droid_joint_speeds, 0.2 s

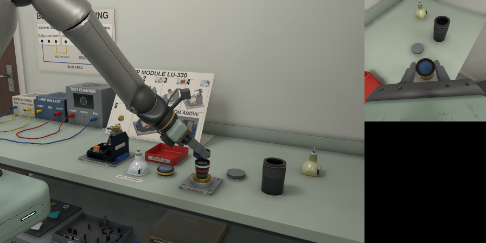R joints -12 30 42 120 -124 24 -62, 460 424 104, 57 48 -66, 65 -76 0, 46. Torso joints 484. Base. Camera 775 -348 405, -42 87 -26, 90 44 2

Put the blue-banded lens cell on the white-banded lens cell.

[0.00, 0.06, 0.00, -0.02, -0.05, 0.03, 0.01, 0.69, 0.000, 0.000, 0.000, 0.00]
